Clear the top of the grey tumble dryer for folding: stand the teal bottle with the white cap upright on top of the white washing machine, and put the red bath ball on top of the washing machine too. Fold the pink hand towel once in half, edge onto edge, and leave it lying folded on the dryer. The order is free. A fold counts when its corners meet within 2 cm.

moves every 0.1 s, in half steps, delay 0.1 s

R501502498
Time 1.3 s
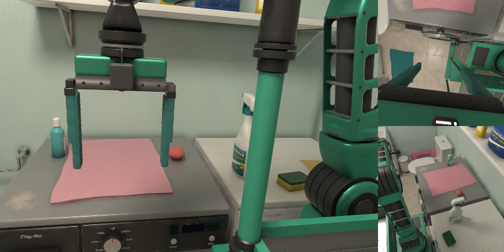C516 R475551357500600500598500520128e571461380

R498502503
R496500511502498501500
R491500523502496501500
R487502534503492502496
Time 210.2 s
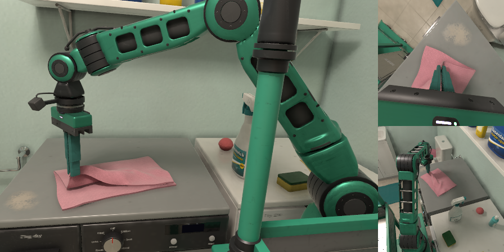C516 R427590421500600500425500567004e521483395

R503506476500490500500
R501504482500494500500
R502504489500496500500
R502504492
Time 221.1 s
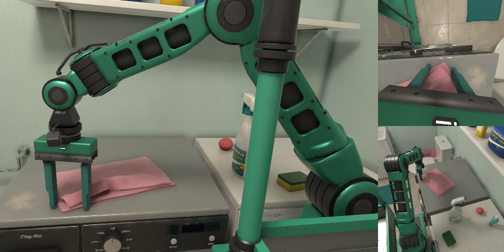C516 R432602402500600500400500501068e520484380

hold
R501500498500500500492
hold
R500502500500500500492
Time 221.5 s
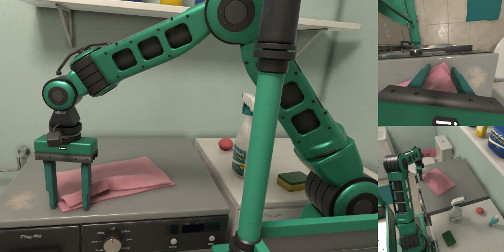C516 R432602402500600500400500501068e521484380

hold
hold
hold
R499500497500500500494
hold
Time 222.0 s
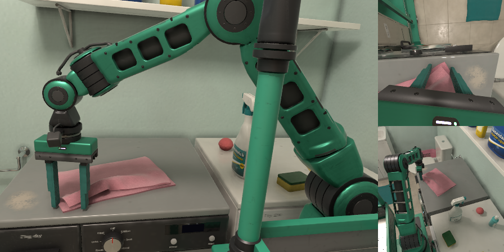C516 R432602402500600500400500501060e520484380

hold
hold
R501502498500500500494
hold
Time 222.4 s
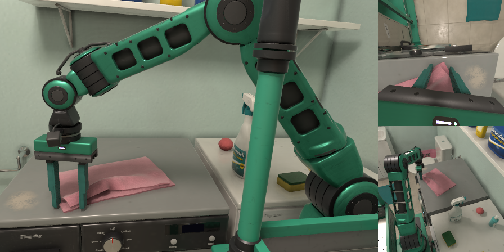C516 R432602402500600500400500501048e520484380

hold
hold
R500502500500500500494
hold
hold
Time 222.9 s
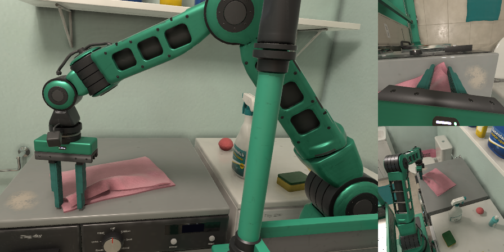C516 R432602402500600500400500501043e520484380

hold
R499502497502500501494
hold
R499500497
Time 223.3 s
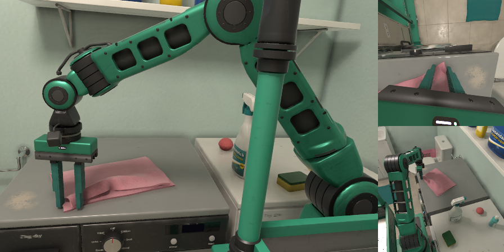C516 R432602403500600500400500501037e520484380

hold
hold
R501502498
R501502498500500500504
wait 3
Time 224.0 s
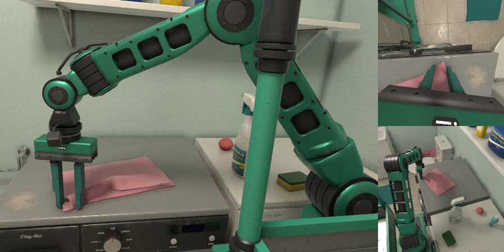C516 R432602403500600500400500501037e520484380

R501502498500500500497
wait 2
R499500497
R499498497
hold
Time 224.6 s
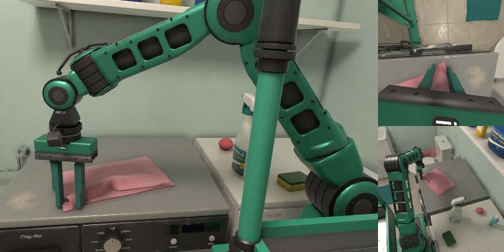C516 R432602403500600500400500501038e520484380

hold
R501502498500500500494
hold
hold
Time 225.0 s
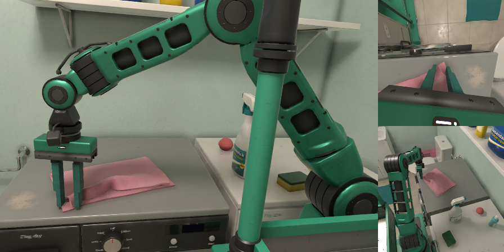C516 R431602403500600500400500501032e520484380

hold
R501500498501500498495
R500500500
R498502499500500500500
